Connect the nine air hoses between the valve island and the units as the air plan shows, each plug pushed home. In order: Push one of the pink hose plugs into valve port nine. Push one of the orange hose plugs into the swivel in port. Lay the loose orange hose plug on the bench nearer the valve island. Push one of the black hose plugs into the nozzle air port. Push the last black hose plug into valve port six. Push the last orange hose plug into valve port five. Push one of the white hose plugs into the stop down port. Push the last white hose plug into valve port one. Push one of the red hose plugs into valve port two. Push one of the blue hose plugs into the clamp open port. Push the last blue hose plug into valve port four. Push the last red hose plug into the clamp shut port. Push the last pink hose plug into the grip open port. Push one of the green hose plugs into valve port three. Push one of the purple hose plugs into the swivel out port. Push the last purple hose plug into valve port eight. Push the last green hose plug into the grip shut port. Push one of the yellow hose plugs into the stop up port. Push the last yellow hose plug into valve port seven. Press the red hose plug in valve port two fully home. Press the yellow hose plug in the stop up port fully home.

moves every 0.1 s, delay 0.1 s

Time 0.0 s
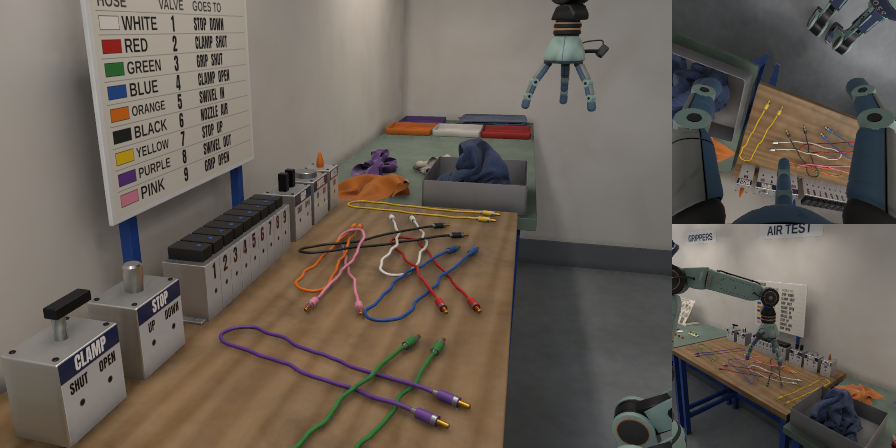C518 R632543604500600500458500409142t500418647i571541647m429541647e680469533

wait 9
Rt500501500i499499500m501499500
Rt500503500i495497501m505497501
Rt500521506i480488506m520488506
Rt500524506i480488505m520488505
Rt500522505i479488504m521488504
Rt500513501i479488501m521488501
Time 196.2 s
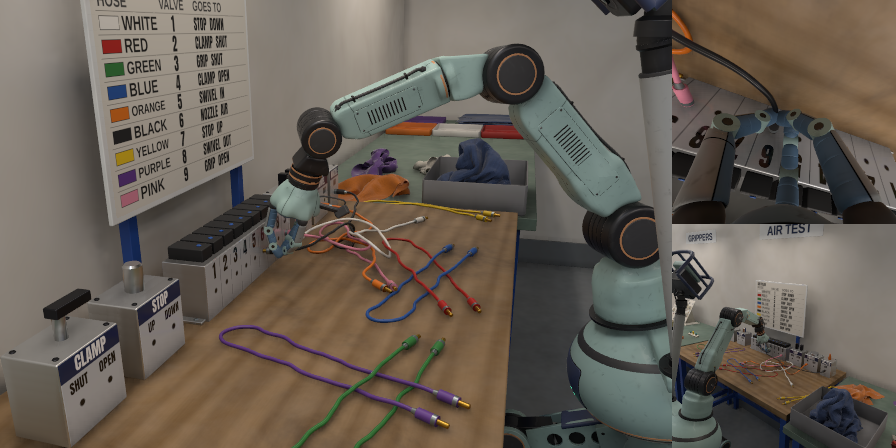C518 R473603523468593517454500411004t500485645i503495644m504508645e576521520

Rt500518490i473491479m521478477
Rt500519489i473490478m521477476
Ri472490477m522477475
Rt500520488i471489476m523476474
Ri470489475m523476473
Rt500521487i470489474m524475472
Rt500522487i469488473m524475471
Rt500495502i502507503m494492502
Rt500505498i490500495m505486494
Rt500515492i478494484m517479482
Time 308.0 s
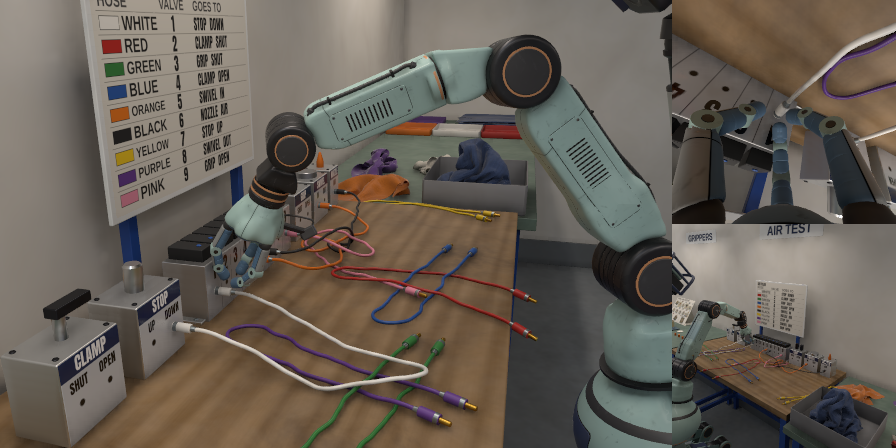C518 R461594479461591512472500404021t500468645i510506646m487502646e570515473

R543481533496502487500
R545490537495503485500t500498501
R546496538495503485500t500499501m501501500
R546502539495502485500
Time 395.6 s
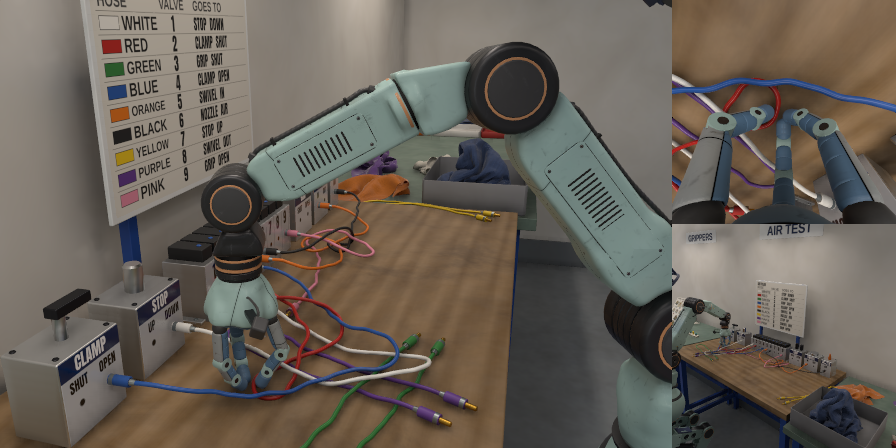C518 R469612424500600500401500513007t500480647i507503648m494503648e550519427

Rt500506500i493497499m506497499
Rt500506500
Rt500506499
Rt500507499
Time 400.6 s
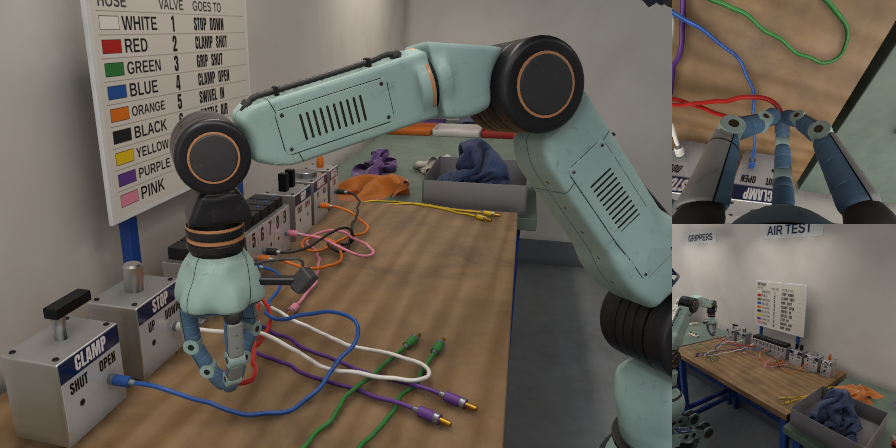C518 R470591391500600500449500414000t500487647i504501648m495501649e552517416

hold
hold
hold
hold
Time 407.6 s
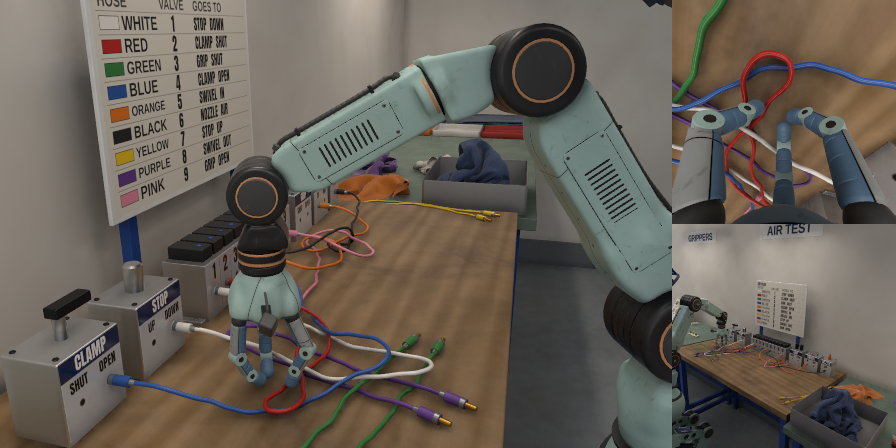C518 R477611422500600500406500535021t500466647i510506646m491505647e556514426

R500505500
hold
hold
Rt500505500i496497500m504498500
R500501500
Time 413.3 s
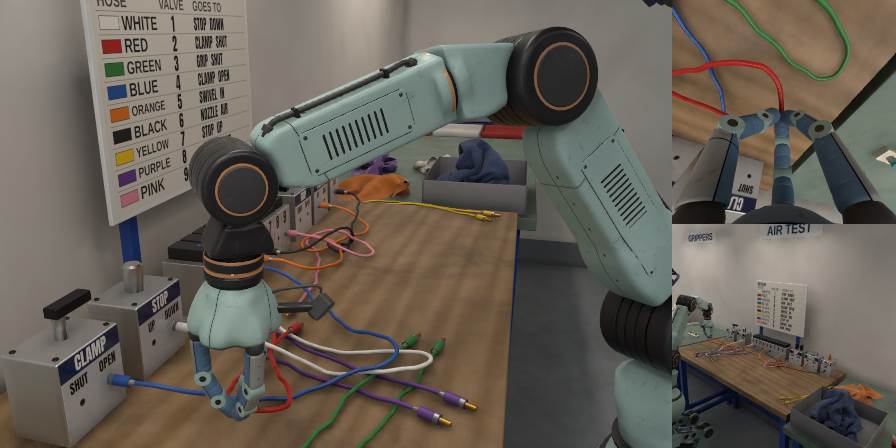C518 R473597385494600502469500405000t500486647i504502648m495499648e555515415

R500498489500485503500
R500499489500485502500
R500499490500486502500
R499499493500491502500
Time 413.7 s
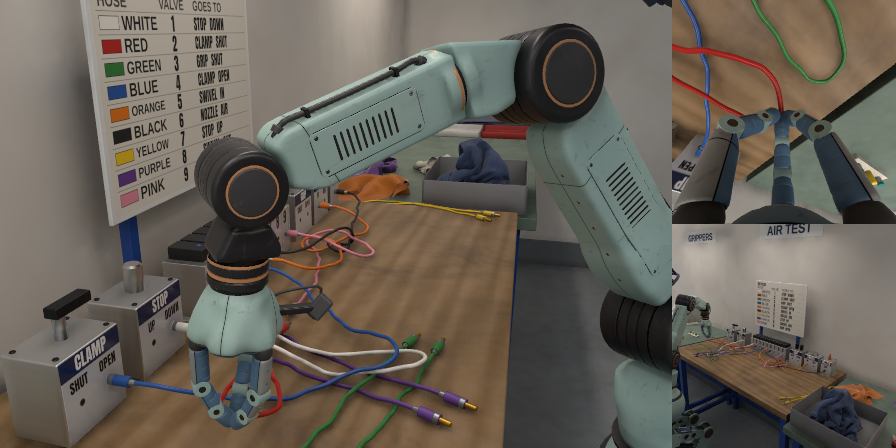C518 R473597380491600501491500400000t500486647i504502648m495499648e556515414

hold
hold
hold
hold
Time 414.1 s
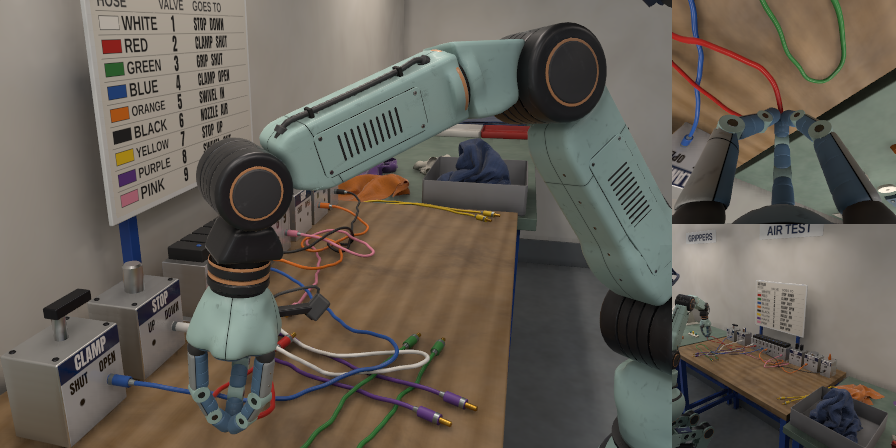C518 R473597379489599500496500400000t500486647i504501648m495499648e556514414

R501500496500494500500
R501499491500488501500
R500499489500485502500
R499499489500485503500
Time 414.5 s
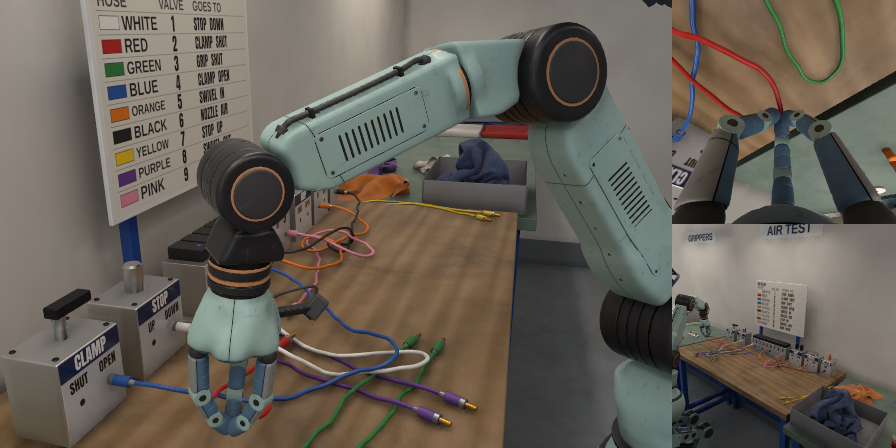C518 R473596377488599499508500400000t500486647i504501648m495499648e557514413

R499498486499485504500
R500497482499486504500
R500497479499486504500
R499498480498487504500
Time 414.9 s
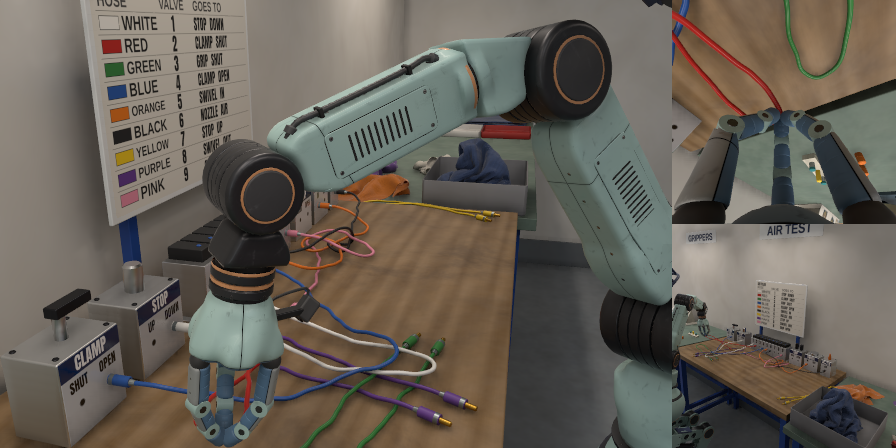C518 R472595371483599495530500405000t500486647i504501648m495499648e557514412

R499499485498492503500
Rt500533478
hold
R501499493i461483461
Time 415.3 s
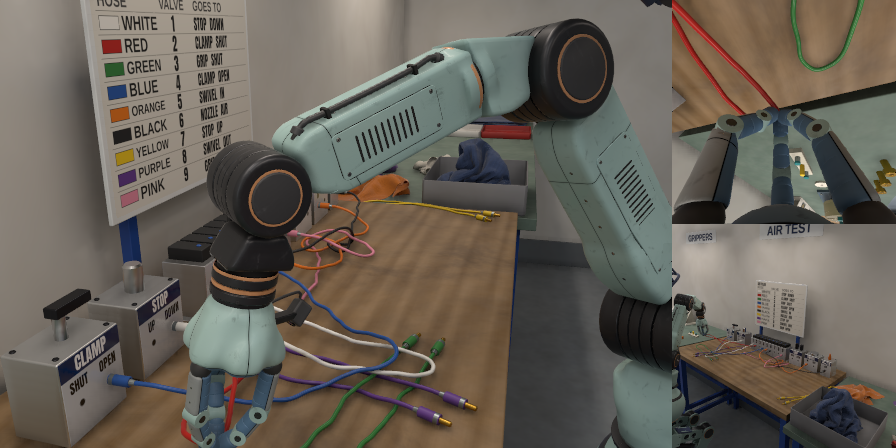C518 R472595368481598493539501408002t500484647i504497647m495498648e558514412

hold
hold
hold
hold
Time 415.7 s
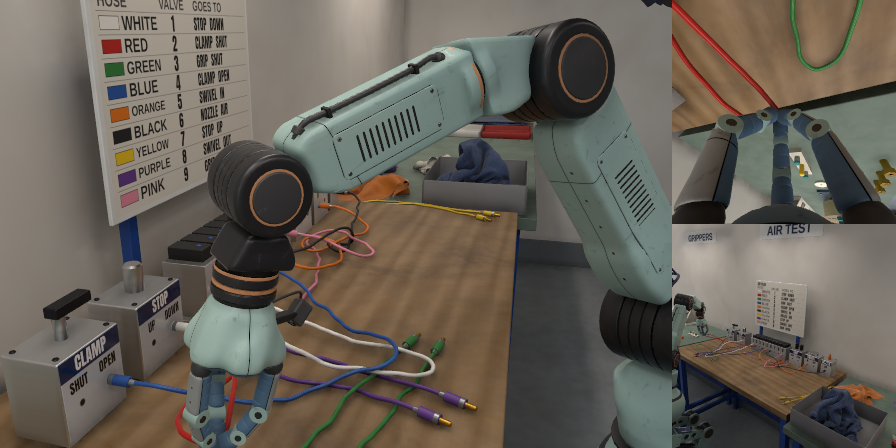C518 R472595368481598493539501408002t500484647i504497647m495498648e558514412

hold
R504506499499505498500
R508513505500510496500
R509515508501512496500
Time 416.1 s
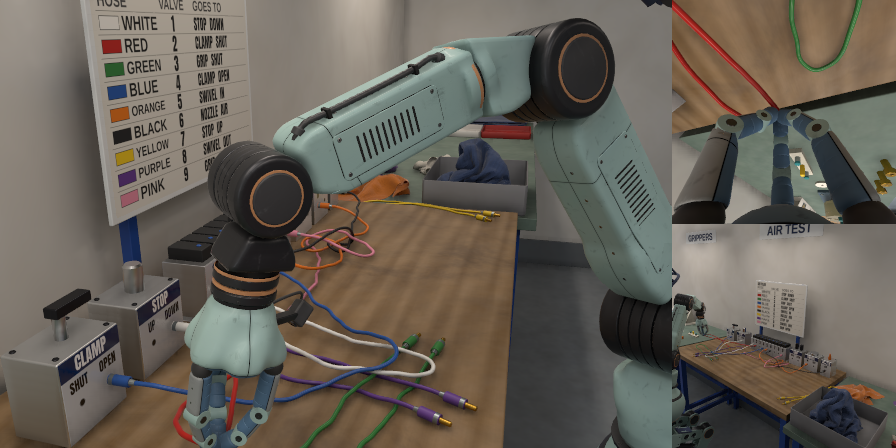C518 R473597369483598494535500406001t500485647i504497647m495498648e558514412

R510515511501512496500
R510515513500512495500
R509515513500511495500
R505510508501507497500
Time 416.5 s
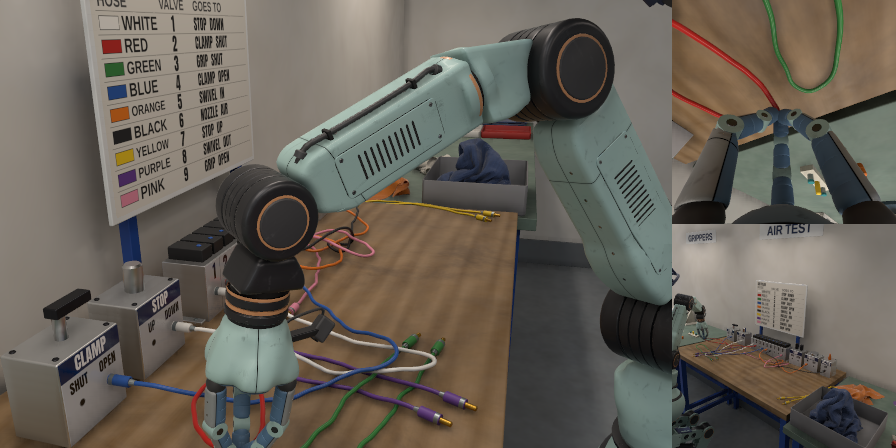C518 R477603374488599497518500402001t500485647i504497647m495499648e558514413

R502503503501503499500
hold
hold
Rt500516490i474490478m528488477
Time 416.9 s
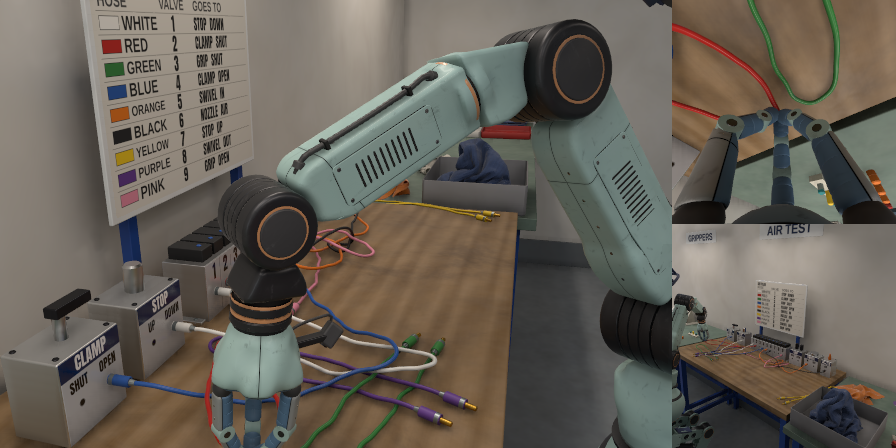C518 R478605376490599499514500401001t500485647i504497647m495499648e557514413

Rt500486499i506509501m494508500
Rt500486499
Rt500484500i505508500m497506499
Rt500490501
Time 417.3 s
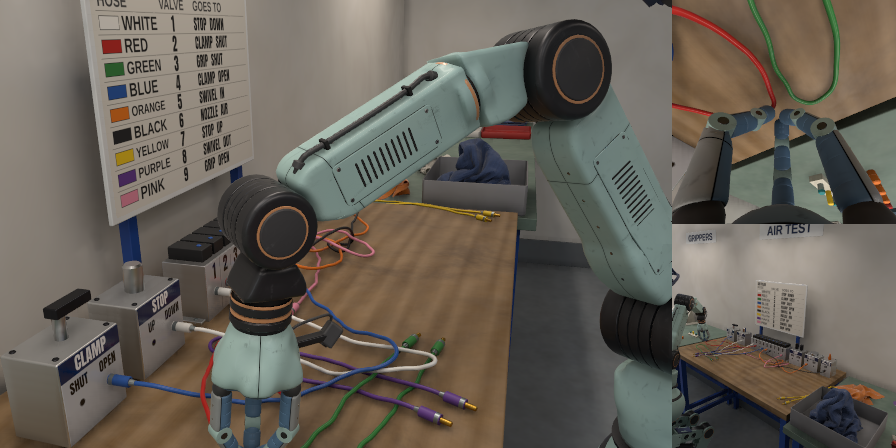C518 R478605376490599499514500401014t500473646i508504647m491504647e557514413

hold
Ri501501500
hold
hold
R499492501500501500500
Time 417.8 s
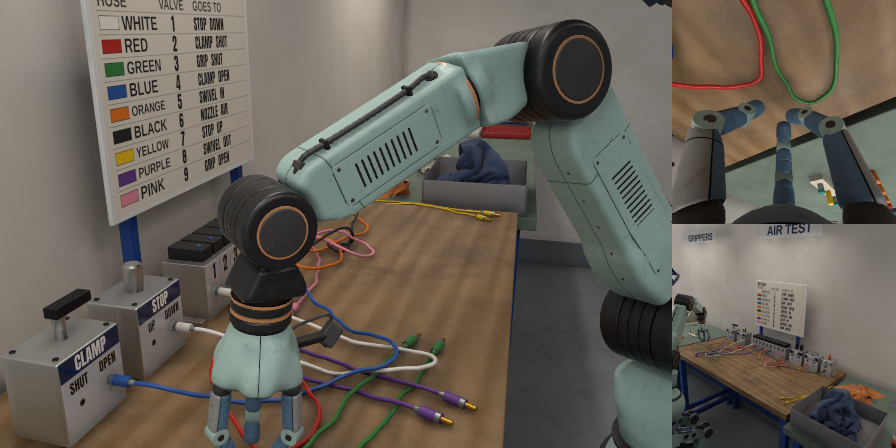C518 R478605376490599499514500401021t500466647i510506646m491505647e557514413

R497482503500504500500
R493475512500516501500
R489473523500529502500
R488478528500537503500
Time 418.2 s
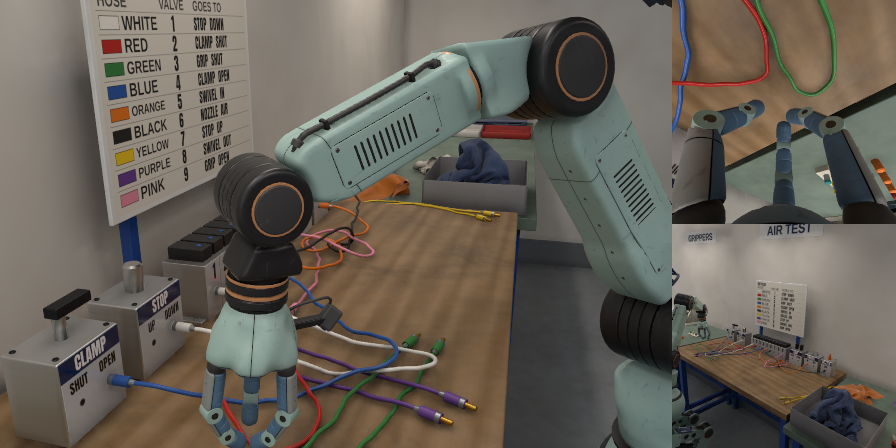C518 R476597379488599501497500400021t500466647i510506647m491505647e559513415

R487484529501541503500
R488489530502542503500
R488493531502542502500
R488495531503542502500
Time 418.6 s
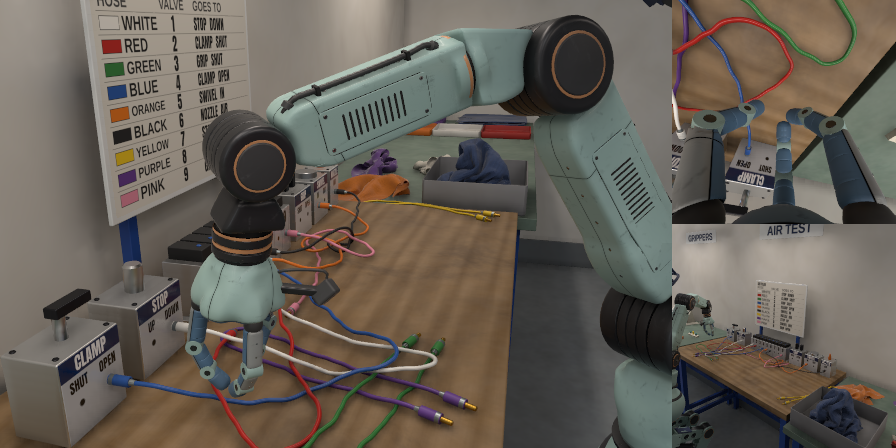C518 R471590392487599509440500420021t500466647i510506647m491505647e558513417

R488497531503542502500
R488498531503542502500
R489500532504541501500
R490503531504537500500
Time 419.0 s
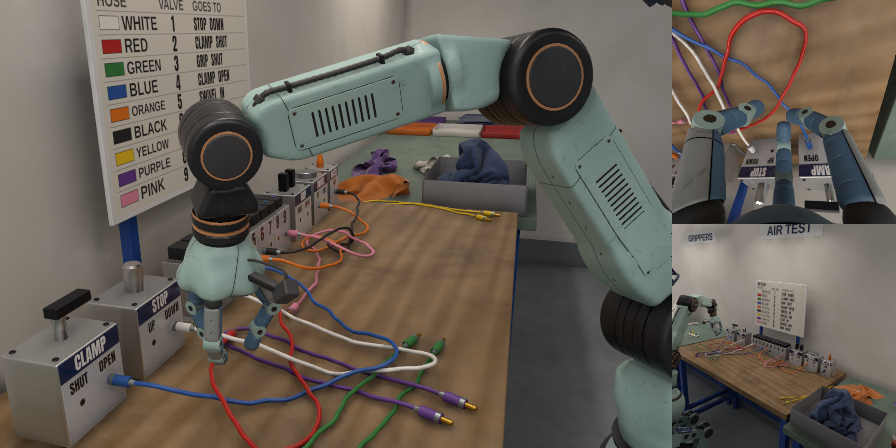C518 R466589406494598519404500471021t500466647i510506647m491505647e551518417

R491505527503531500500
R493507521502521501500
R496508513501511501500
R499505506501504500500
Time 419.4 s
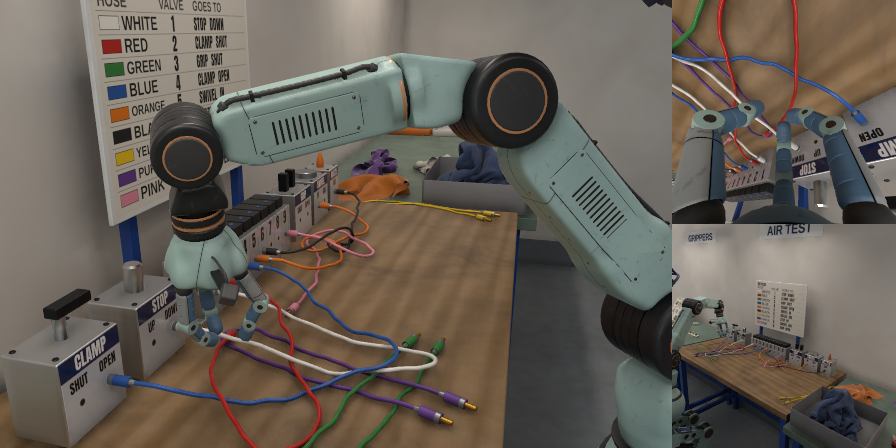C518 R462591417503597523400500510021t500466647i510506647m491505647e545522419

hold
hold
hold
hold
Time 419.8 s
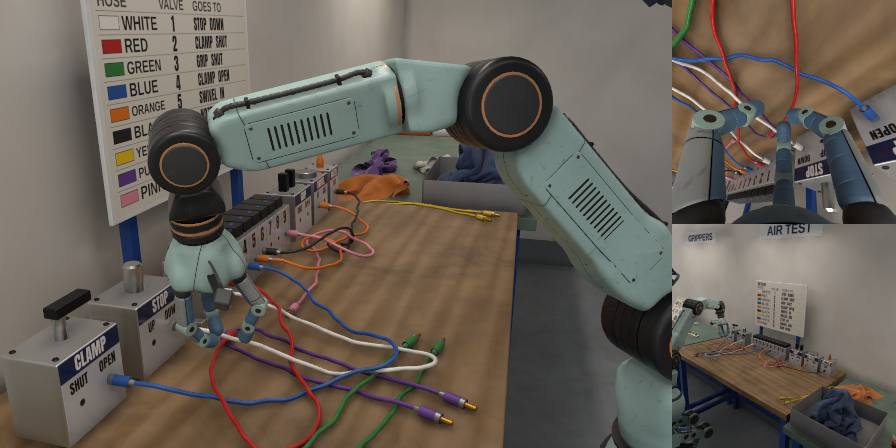C518 R462592418503597524401500512021t500466647i510506647m491505647e545522419

R493506507495494500500
R487511514491489500500
R484512518489487500500
R484512517489486500500
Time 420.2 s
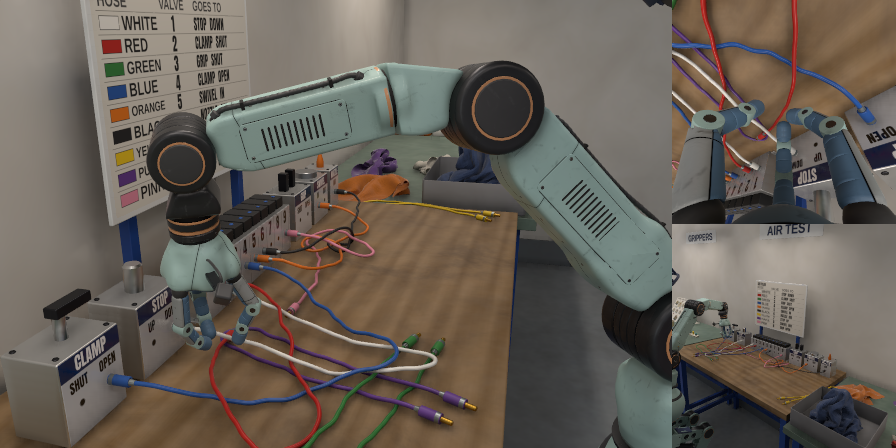C518 R458596422501599514400501498021t500466647i510506647m491505647e543524422

R484512517489486500500
R485511516490487500500
R491507511494492501500
hold
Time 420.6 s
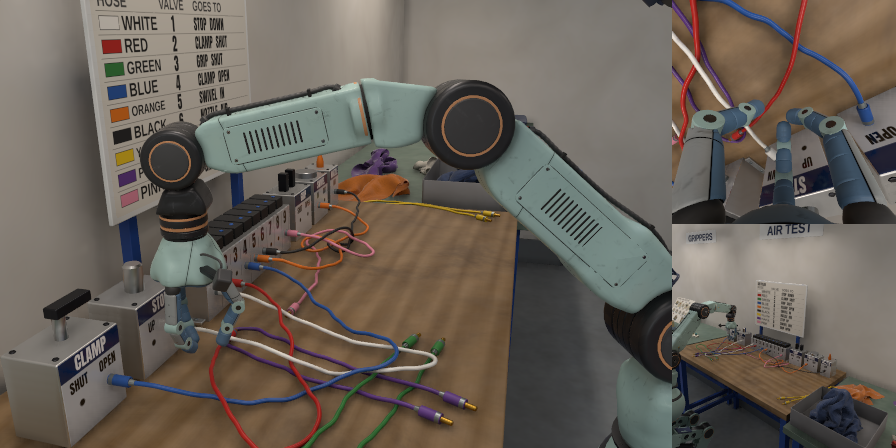C518 R452600428500600500402500481021t500466647i510506647m491505647e538529427

hold
hold
hold
R504502503500504499500
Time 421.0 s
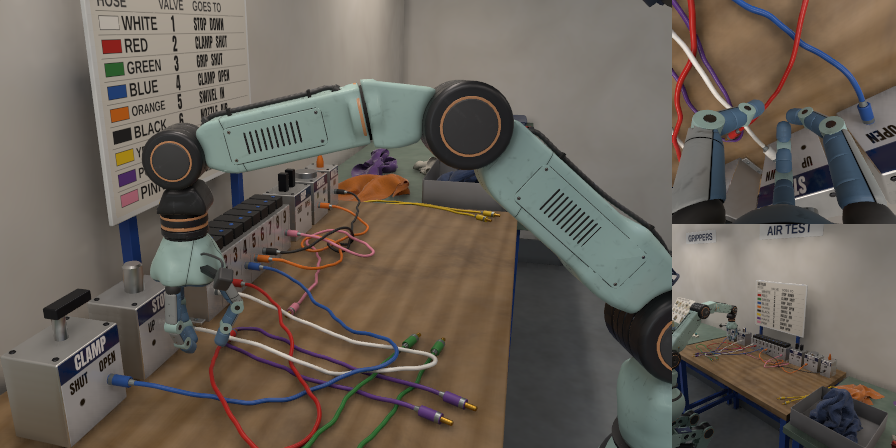C518 R452600428499600500402500481021t500466647i510506647m491505647e538529427

R508505505500507499500
R506514504500505500500
R502522502500502500500
R500521501
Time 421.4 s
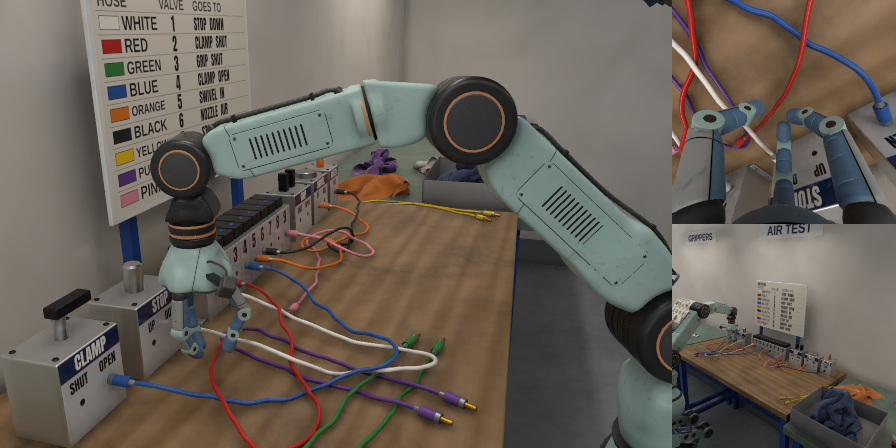C518 R454606430500600500401500487021t500466647i510506647m491505647e539528428

R500515500
R501509500
R500505500
R500502500
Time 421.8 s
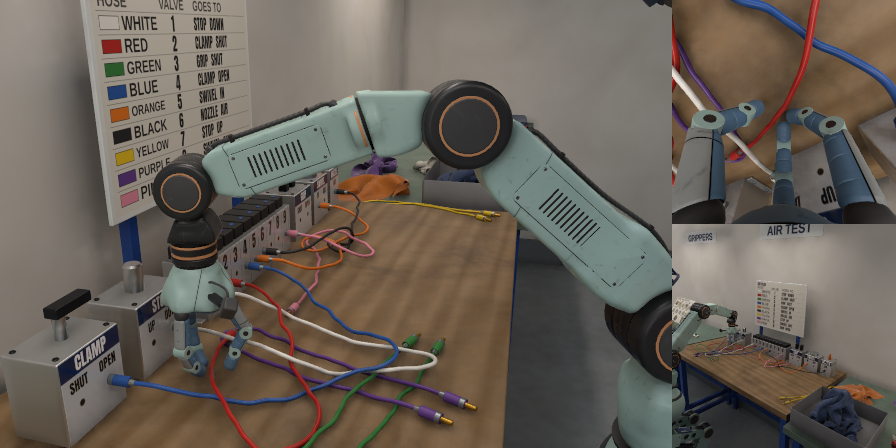C518 R454610430500600500401500488021t500466647i510506647m491505647e538529428

hold
hold
R500501500t500506500i496498500m504498500
hold
Rt500506500i496497500m505498500
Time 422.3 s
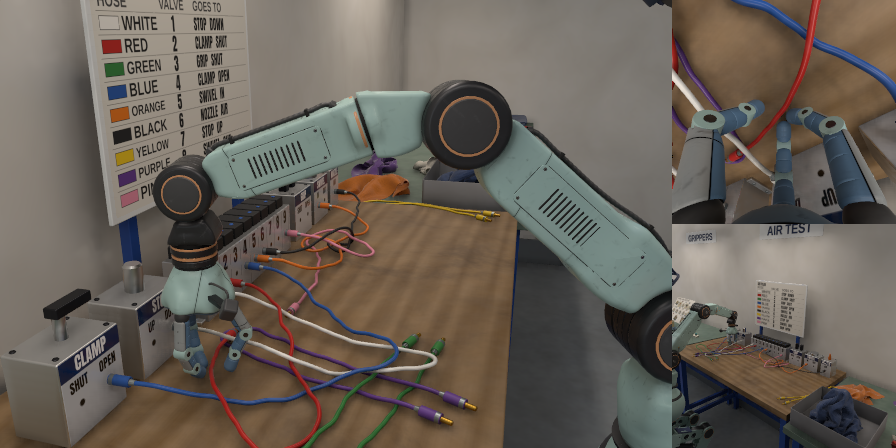C518 R454611430500600500401500488017t500469647i509505647m493504647e538529428

Rt500506500i495497500
Rt500506500
Rt500506500
Rt500506500
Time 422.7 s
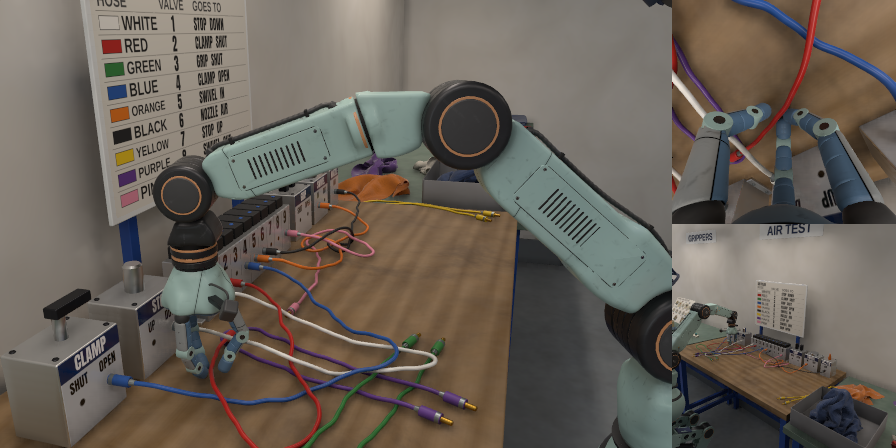C518 R454611430500600500401500488009t500477647i507503648m494503648e538529428

Rt500506500
Rt500506500
Rt500506500i494497499m507497499
Rt500506500
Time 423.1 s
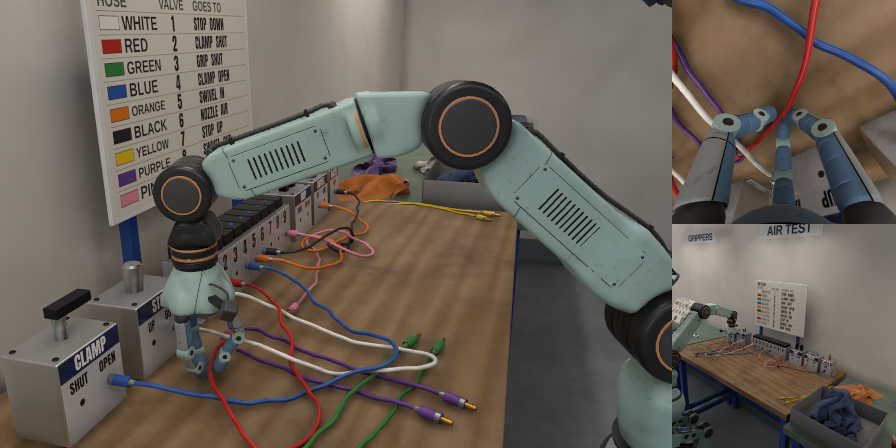C518 R454611430500600500401500488004t500484647i506503648m493503648e538529428

Rt500506499i494497498
Rt500507499
Rt500503499i494497497m507497497
Rt500514493i479489486m521489486
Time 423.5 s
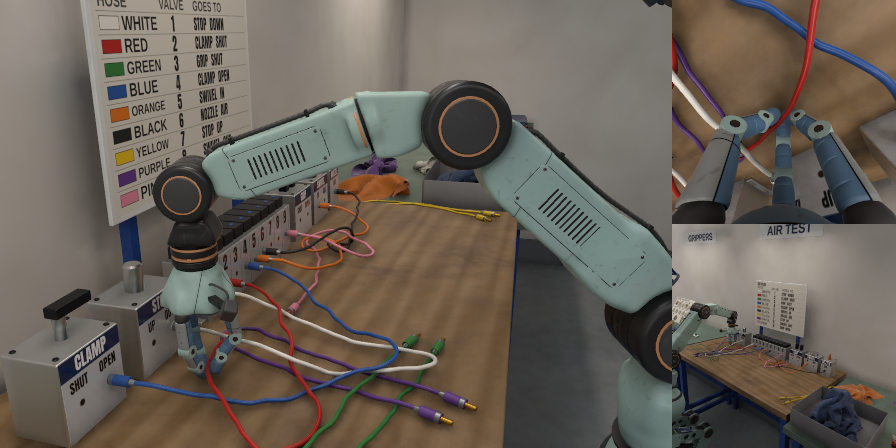C518 R454611430500600500401500488001t500487648i505502649m494502650e538529428

Rt500525484i467481471m534481470
Rt500532477i459478457m541477456
Ri460479458
Rt500529479m541479457
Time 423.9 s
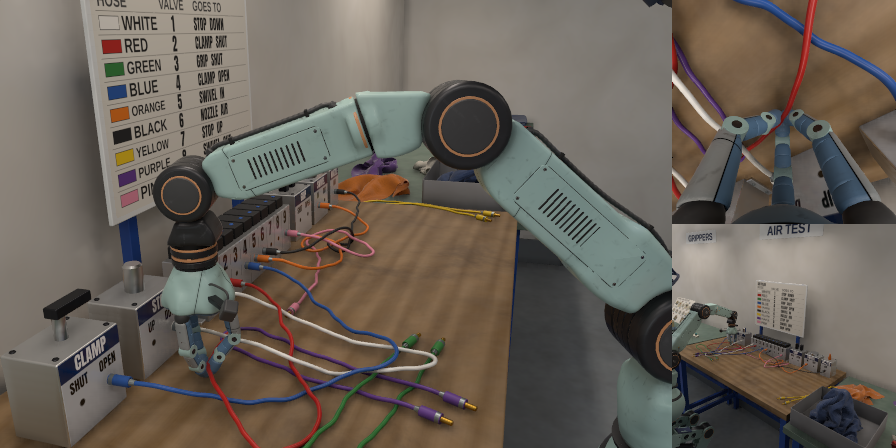C518 R454611430500600500401500488000t500491646i504500648m495501649e538529428

hold
hold
R502497497500497500500
R504492493500493500500
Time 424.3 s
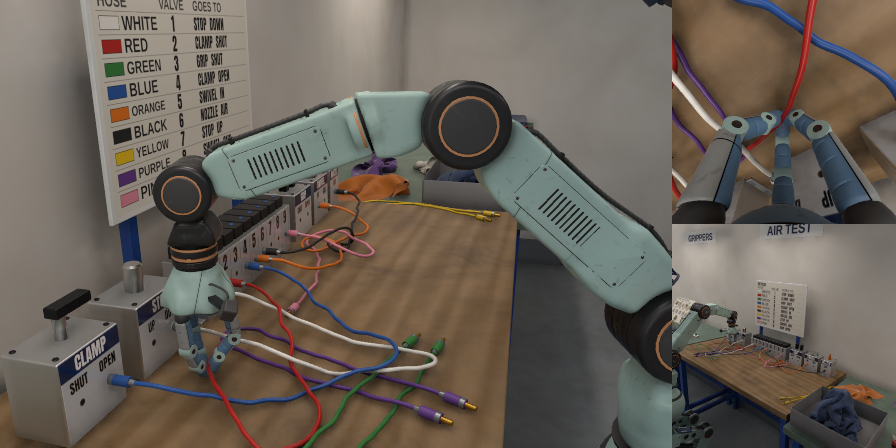C518 R454611430500600500401500487000t500491646i504500648m495501649e539529428

R506488490500489500500
R506487489499488500500
R508488487499487500500
R511491484500486500500
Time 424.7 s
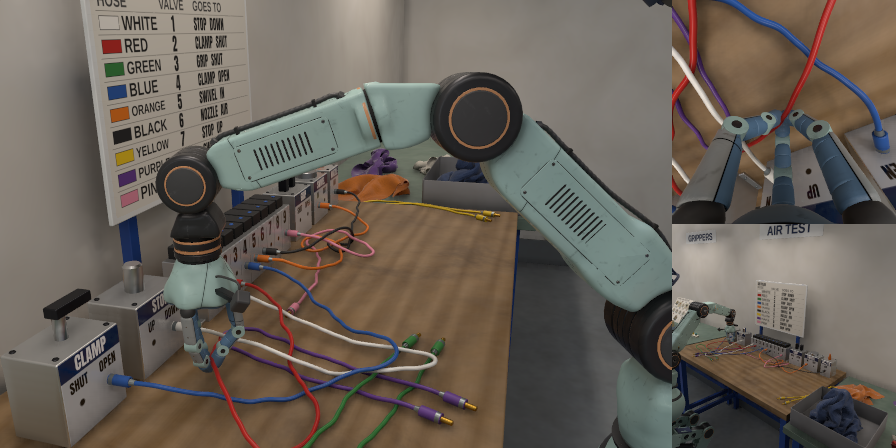C518 R457606425500600499404500471000t500491646i504500648m495501649e542525426

R513492482500485500500
R514492482500485500500
R513492483500485500500
R513492482500485500500
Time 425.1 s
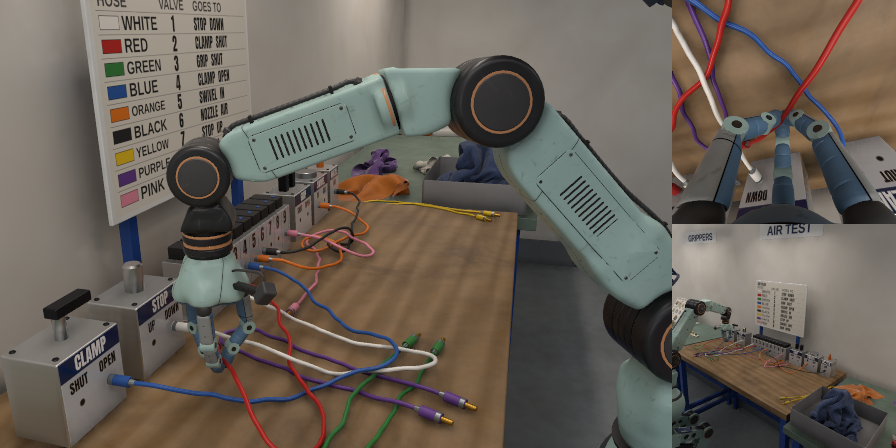C518 R462602418500600500413500451000t500491646i504500648m495501649e548520424

R515495482500485499500
R517499483500486499500
R517502484500486500500
R518502484499486500500
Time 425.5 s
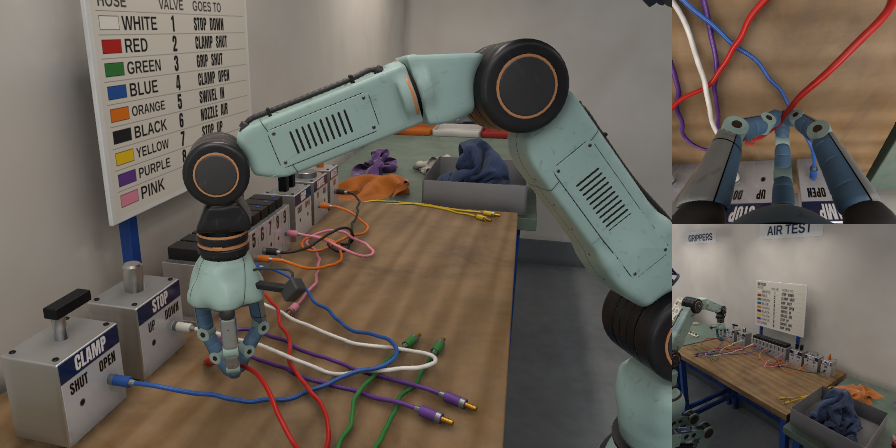C518 R469601410500600500426500433000t500491646i504500648m495501649e553516422

R518502484499486500500
R518501484500487500500
R513501488500490500500
R506501494
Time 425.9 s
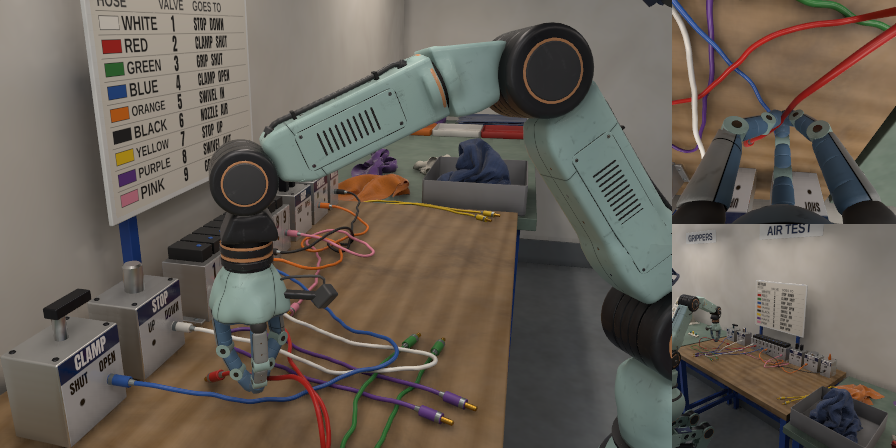C518 R476602404500600500439500421000t500491646i504500648m495501649e557514422

R501501499500499500500
hold
hold
R501500501
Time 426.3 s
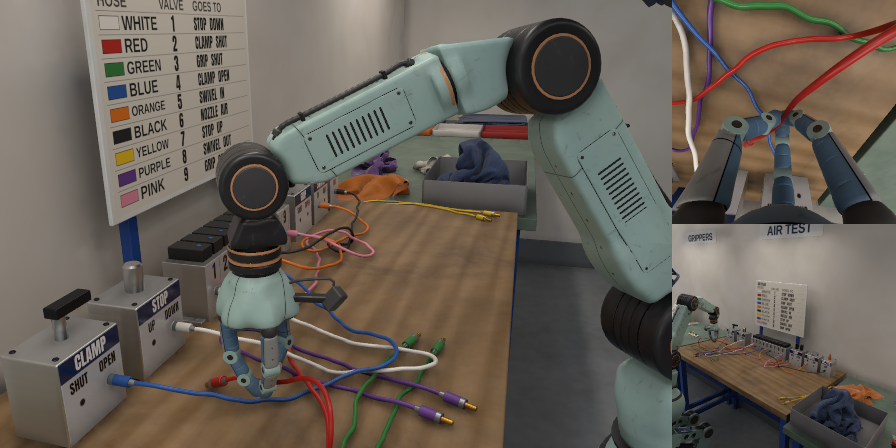C518 R478602403500600500443500418000t500491646i504500648m495501649e558513421

R505505504500499500500
R510511507500498500500
R513514509500498500500
R513513509501498500500
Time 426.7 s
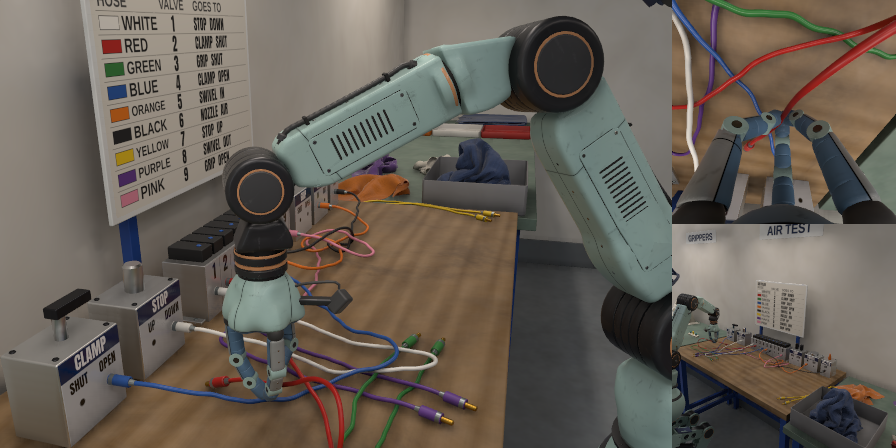C518 R480605405500600499444499417000t500491646i504500648m495501649e560512423

R508508505
hold
hold
hold
